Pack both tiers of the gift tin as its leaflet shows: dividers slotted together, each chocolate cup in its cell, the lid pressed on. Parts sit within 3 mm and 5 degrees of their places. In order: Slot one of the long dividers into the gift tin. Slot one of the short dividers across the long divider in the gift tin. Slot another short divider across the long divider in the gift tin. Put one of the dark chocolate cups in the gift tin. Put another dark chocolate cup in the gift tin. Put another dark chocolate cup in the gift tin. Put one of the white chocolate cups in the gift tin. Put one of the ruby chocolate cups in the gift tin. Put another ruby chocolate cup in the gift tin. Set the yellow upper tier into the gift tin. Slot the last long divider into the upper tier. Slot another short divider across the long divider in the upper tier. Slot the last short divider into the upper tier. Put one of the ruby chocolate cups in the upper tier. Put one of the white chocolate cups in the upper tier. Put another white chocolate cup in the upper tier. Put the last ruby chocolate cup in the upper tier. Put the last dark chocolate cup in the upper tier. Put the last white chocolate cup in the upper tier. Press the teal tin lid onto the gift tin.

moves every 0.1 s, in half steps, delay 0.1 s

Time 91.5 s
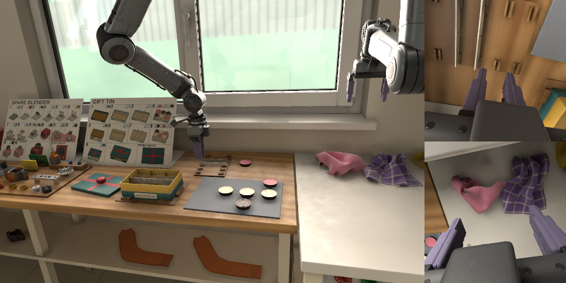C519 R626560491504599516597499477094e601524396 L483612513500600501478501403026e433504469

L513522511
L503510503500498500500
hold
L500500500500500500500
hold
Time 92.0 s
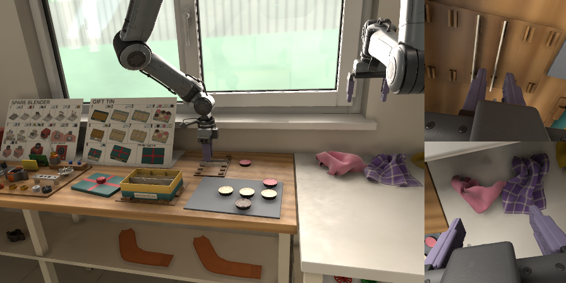C519 R626560491504599516597499477094e601524396 L488616518500600500478501402026e441508472

L497506501
L497518503
L499526502
L501528498
L501520498
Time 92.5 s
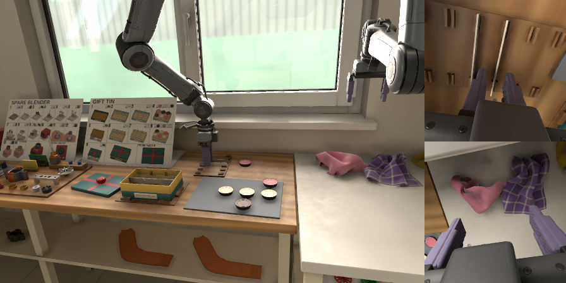C519 R626560491504599516597499477094e600524396 L488619518500600500478500402026e442508472

hold
hold
L500500500500500500474
hold
hold
hold
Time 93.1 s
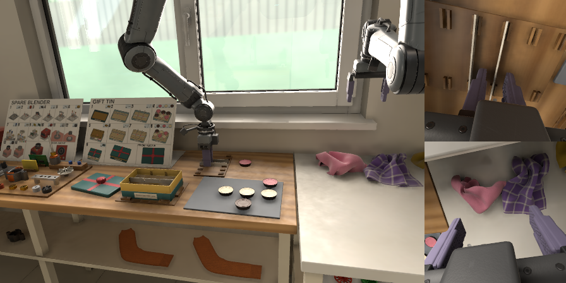C519 R626560491504599516597499477094e600524396 L488622518500600500478500402019e444509472

hold
hold
hold
hold
L498486499
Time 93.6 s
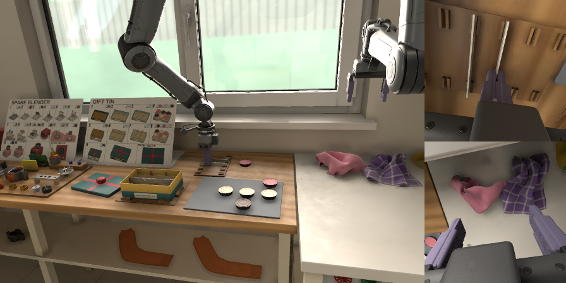C519 R626560491504599516597499477094e600524396 L488622518500600500478500402001e444509472

L495468496500496500500
L479450483500480500500
L458440464500464500500
L434450444500452500500
L416468430500446500500
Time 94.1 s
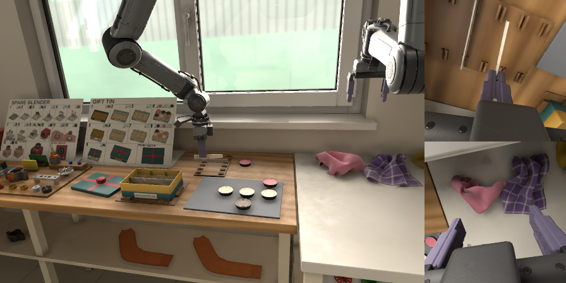C519 R626560491504599516597500477094e600524396 L481610512500600501497501400001e435505467

L411482422498444499500
L409488419498444499500
L407494420500444500500e436432451
L403498419500444500500
L405496419500444500500
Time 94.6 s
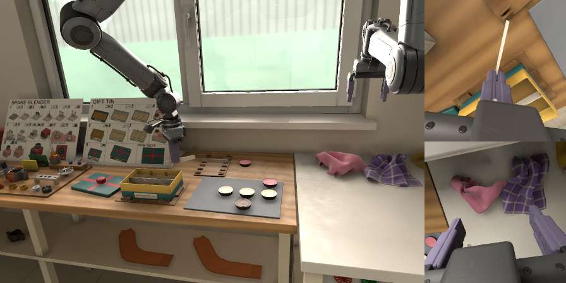C519 R626560491504599516597500477094e600524396 L456606490500600500549501413001e415490451

L411492420500446500500
L416496424500450500500
L424504436500454500500
L448512458500468500500
L474518479500482500500
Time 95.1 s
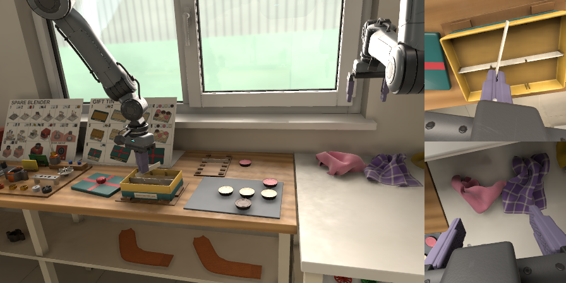C519 R626560491504599516597500477094e600524396 L433606470499600500583501445001e404473443

L491514494
hold
L498500499
L501500498500500500500
hold
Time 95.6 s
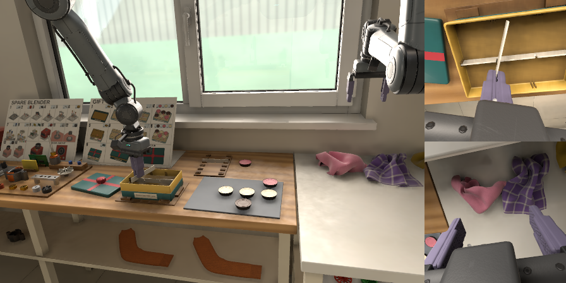C519 R626560491504599516597499477094e600524396 L431608469500600500586500449001e405473441

L500502500
L500506500500496500500
L503506499500482500500
L505504498500468500500
L505504498500464500500
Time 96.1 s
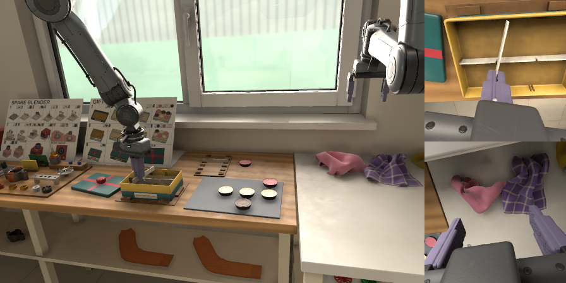C519 R626560491504599516597499477094e600524396 L432609469500600500589500454001e405474440

L503504497500466500500
L503504499500478500500
L502508501
L500510500
L500512500
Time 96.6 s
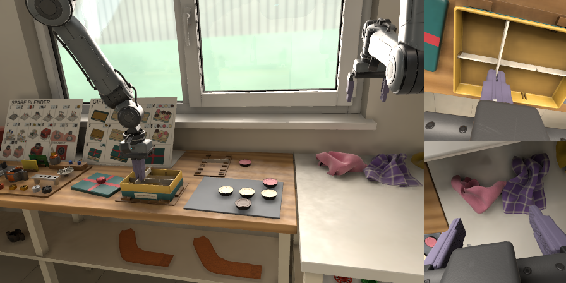C519 R626560491504599516597499477094e600524396 L433611468500600500597500477001e406477437

L498512499
L500510500
L500510500
L502512501
L502510501
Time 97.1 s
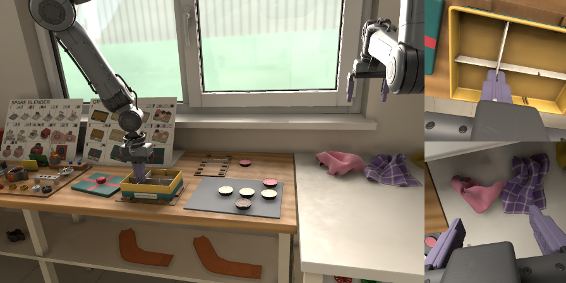C519 R626560491504599516597499477094e600524396 L433614468500600500597500476001e408480436

hold
L500500500
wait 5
L500502500500500500514
L498502499500500500511
hold
L500502500
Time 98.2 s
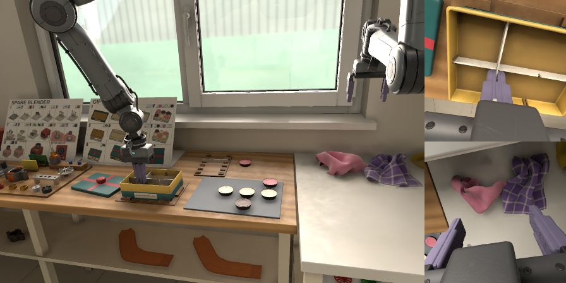C519 R626560491504599516597499477094e600524396 L433615468500600500597500476001e408480436

L502494501
L500478500
L504468506500504500514
L522470521500514500500
L545480544500530500500
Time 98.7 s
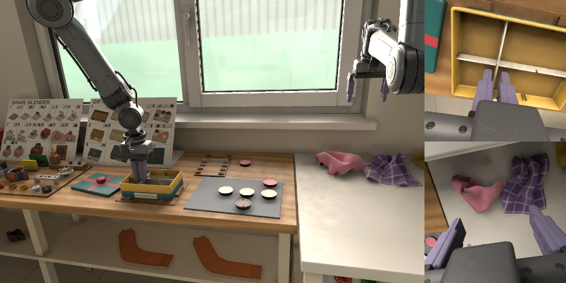C519 R626560491504599516597499477094e600524396 L433611468500600500597500475012e406477437

L572494574500550500500
L589502591500566500500
L592504594500572500500
L591504590500574500500
L591504590500574500500
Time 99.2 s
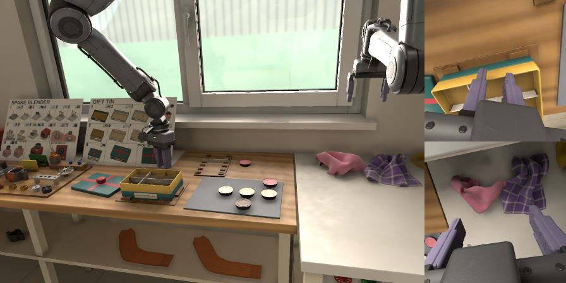C519 R626560491504599516597499477094e601524396 L450609486500600501578501437026e413488447

L594504595500574500500
L595504598500574500500
L593506597500572500500
L591512592499568502500
L579518577499558502500
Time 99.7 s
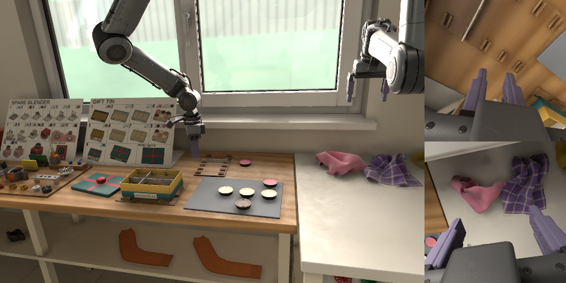C519 R626560491504599516597499477094e601524396 L478610515501600501511501401026e432503467

L553524547500540500500
L520524519500522500500
L503514503500510500500
hold
L500500500
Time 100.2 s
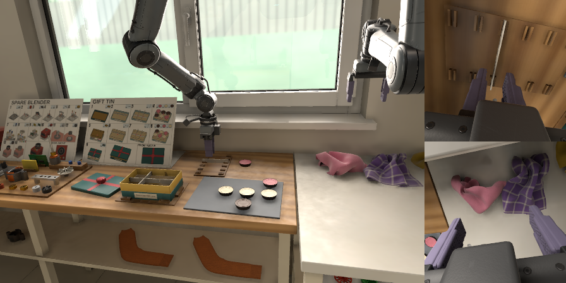C519 R626560491504599516597499477094e601524396 L490615526500600500478500402026e446507479

hold
L499504502
L497516501
L497526501
L497528501
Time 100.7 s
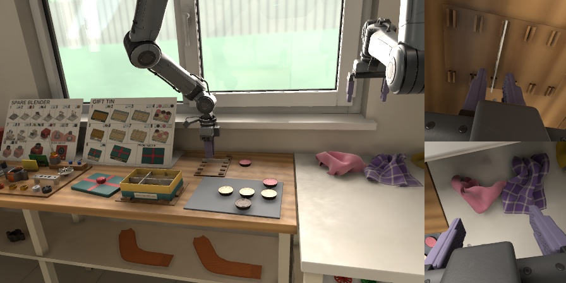C519 R626560491504599516597499477094e600524396 L490617526500600500478500402026e446507479

L499522502
L502512501
L500504500
hold
L498500499500500500474
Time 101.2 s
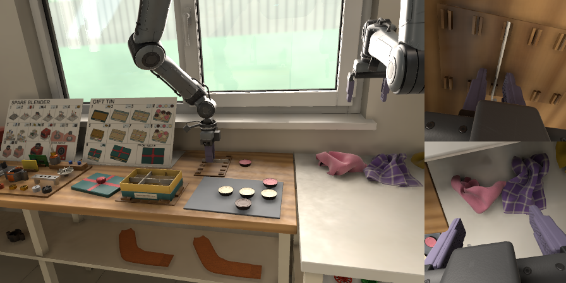C519 R626560491504599516597499477094e601524396 L490622527500600500478500402026e449509479

hold
hold
hold
hold
hold
hold
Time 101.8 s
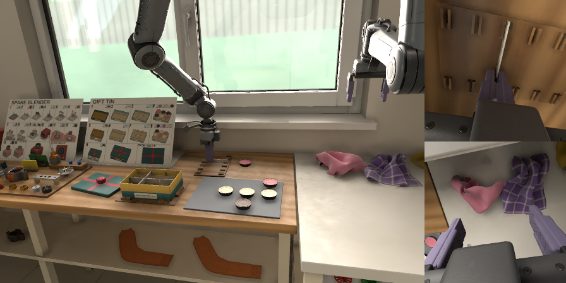C519 R626560491504599516597499477094e600524396 L490622527500600500478500402002e449509479

hold
hold
hold
L498484499
L495468496500496500500
L484450481500480500500
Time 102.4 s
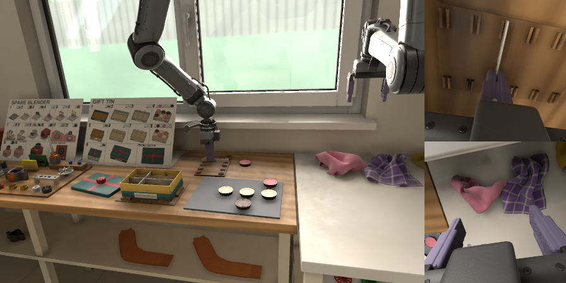C519 R626560491504599516597499477094e600524396 L490620527500600500478500402001e448508479

L469442460500462500500
L447450432500452500500
L436466412500446500500
L430478399500444500500
L429486397500444500500
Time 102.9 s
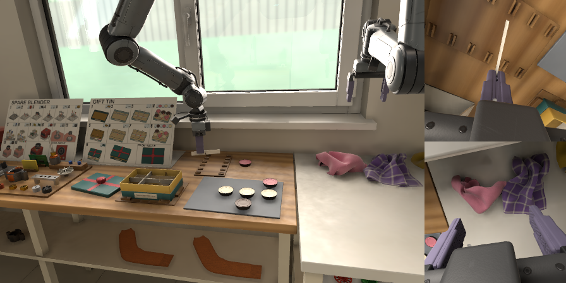C519 R626560491504599516597500477094e600524396 L479608513500600501513501401001e431503466

L426492398498444499500
L427494402498444499500
L427492402500444500500
L427492402500446500500
L429498407500450500500
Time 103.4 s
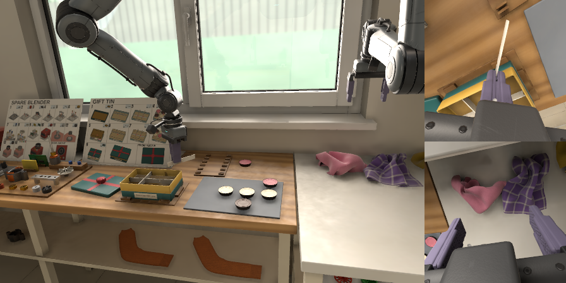C519 R626560491504599516597500477094e600524396 L459605485499600500562500422001e412487447

L437508419501454498500e470444477
L460516443501468498500
L479518470500482500500
L494514489
L497506497500498500500
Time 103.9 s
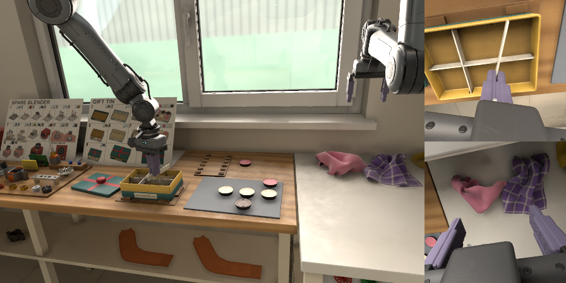C519 R626560491504599516597500477094e600524396 L445607466500600500586500448001e406476441

L500500500
hold
hold
L503502499499500502500
L503504497
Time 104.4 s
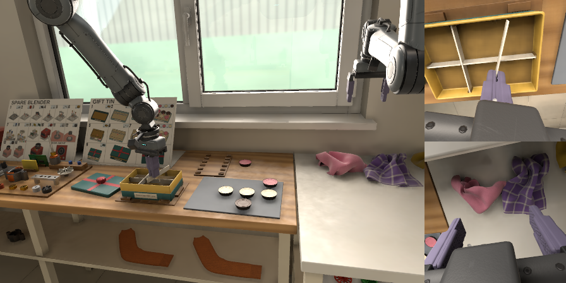C519 R626560491504599516597499477094e600524396 L445607466500600500586500449001e406477441

L503508497
L501510498
L503508499500486500500
L504504500500470500500
L505504498500462500500
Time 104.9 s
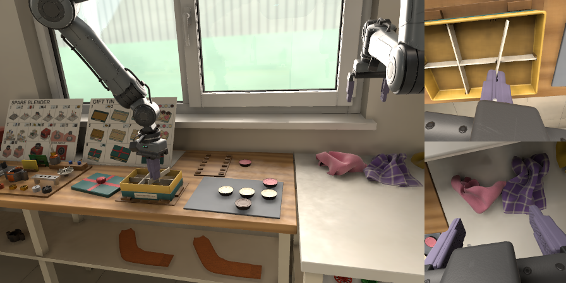C519 R626560491504599516597499477094e601524396 L446609465499600500588501453001e407479439

L505504498500464500500
L505506498500476500500
L501508498
L498500499500502500500
hold
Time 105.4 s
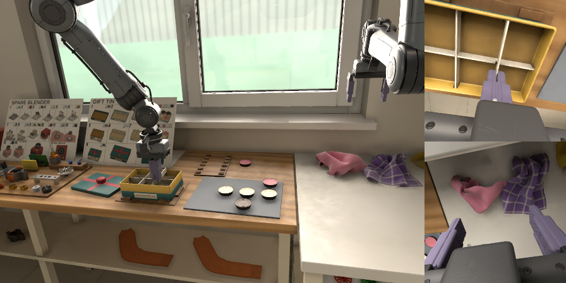C519 R626560491504599516597499477094e600524396 L447610465500600500597500476001e408481436

hold
hold
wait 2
L500496500499498502500
L500494500
hold
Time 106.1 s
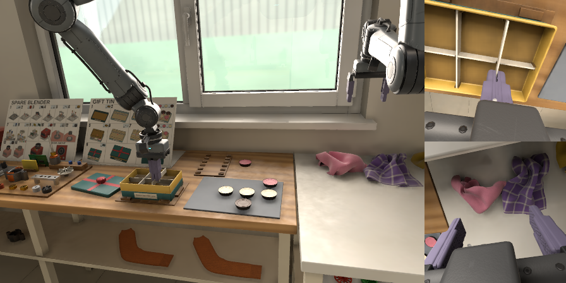C519 R626560491504599516597499477094e600524396 L447610465499600500597501476001e408481436

hold
L501500498
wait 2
L500500500501498498500
L499502502
L497506501
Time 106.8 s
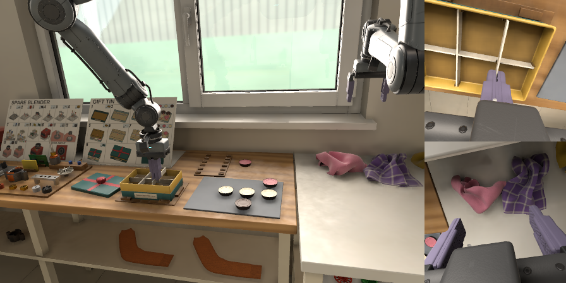C519 R626560491504599516597499477094e600524396 L447609465500600500597500477001e408480436

L500510500
L501512498
L500510500
L500510500
L502510501
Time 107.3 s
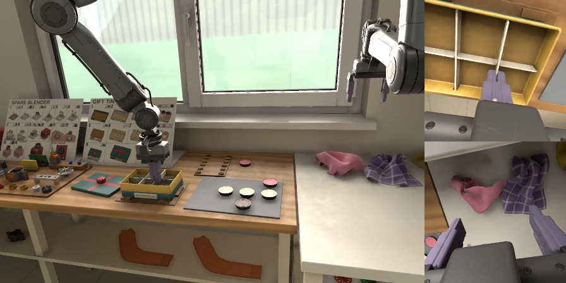C519 R626560491504599516597499477094e600524396 L447612465500600500597500477001e409482435

L502510501
L500510500
hold
L500502500
L500500500
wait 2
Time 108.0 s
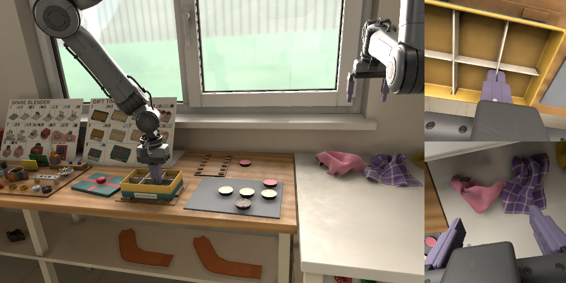C519 R626560491504599516597499477094e600524396 L447614465500600500597500477001e410484435

hold
hold
hold
L500500500500500500514
L500500500500500500511
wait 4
L500496500
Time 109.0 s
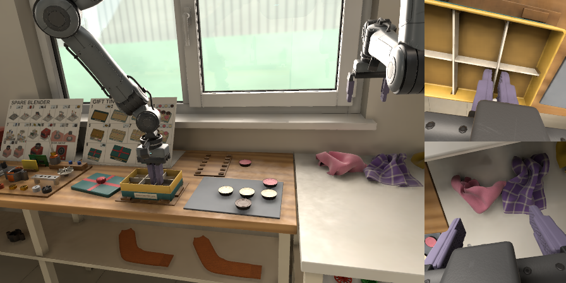C519 R626560491504599516597499477094e600524396 L447614465500600500597500477012e410484435

L500482500
L505470504500502500540
L520470514500506500540
L545478528500512500540
L575492549500520500540
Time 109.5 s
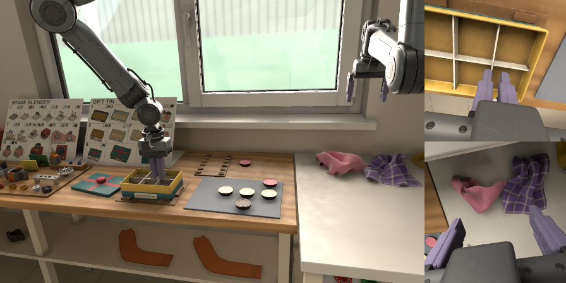C519 R626560491504599516597500477094e600524396 L450608467500600500596500474017e408481436

L599502565498526499536
L612504575500530500500
L614504577500532500500
L610506576500532500500
L608506575500532500500
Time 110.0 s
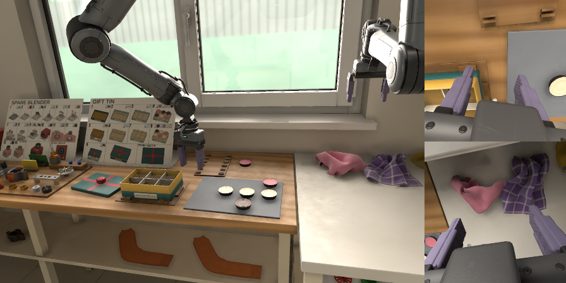C519 R626560491504599516597499477094e601524396 L475609483500600500588500452060e421499443

L609506573500532500500
L611504574500532500500
L611502572500532500500
L608506569500532500500
L601512566500530500500
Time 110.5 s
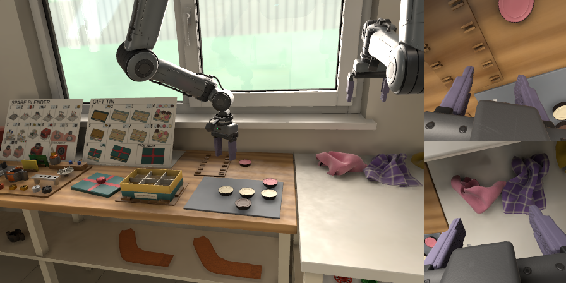C519 R626560491504599516597499477094e601524396 L505610504500600500569500427060e446515460

L582520558500524500500
L549526539502516501500
L517526517502510501500
L503516503
hold
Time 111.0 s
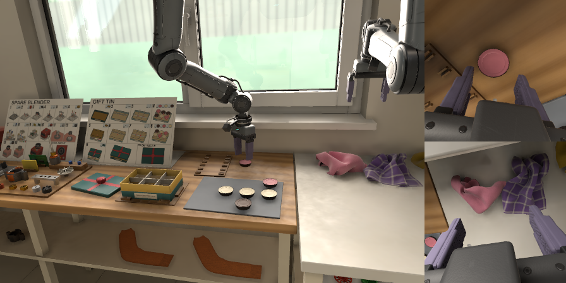C519 R626560491504599516597499477094e601524396 L523616517500600500552501415060e465517474

L500500500
hold
hold
L497514501
L495528502
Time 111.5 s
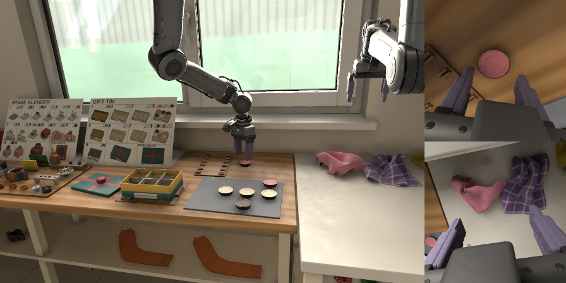C519 R626560491504599516597499477094e600524396 L523617517500600501552501415060e465517474

L493532502
L493528502
L497516501
hold
L500500500
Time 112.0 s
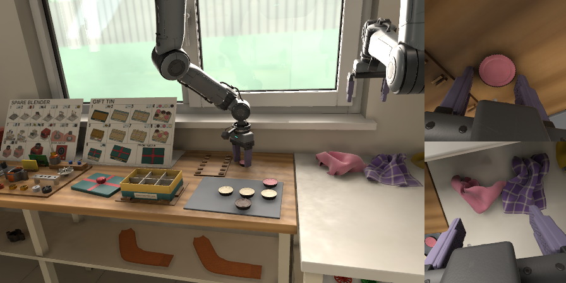C519 R626560491504599516597499477094e601524396 L522623517500600501552501415060e467517475

L500500500500500500487
hold
L500500500
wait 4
L500500500500500500497
hold
hold
L500484500
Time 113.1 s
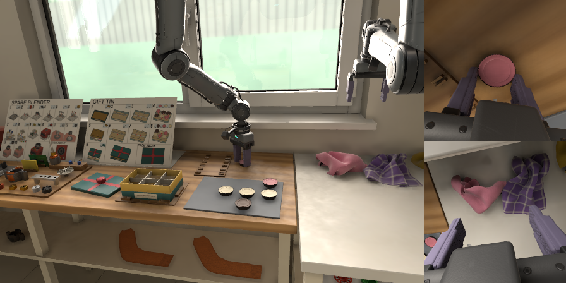C519 R626560491504599516597499477094e600524396 L522623517500600501552501415050e467517475

L497468497
L475452486
L450444469
L419454451e410482462
L398472438
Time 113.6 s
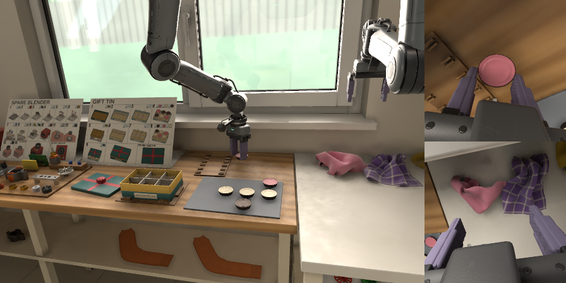C519 R626560491504599516597500477094e600524396 L517613514500600501552501415050e458516471

L387484432
L388490430
L391492433
L395492435
L395492433
